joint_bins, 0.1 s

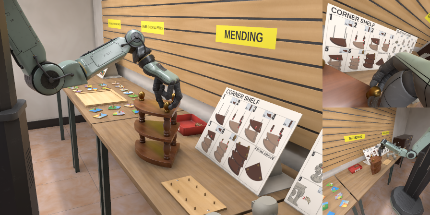R joints 63 18 94 -32 -91 54, 254 -551 248, 0 -1 -100, -55 -84 1, 19, tips 18 37 148, 30 74 150, 8 75 149, -13 52 68. Torso joints 808. Base. Camera -854 -305 576, 94 -19 -29, -20 -98 0

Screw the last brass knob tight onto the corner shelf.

126 132 122 124 121 142 8 128 127 128 128 129 129 128 128 128 128 128 128 128 128 128 128
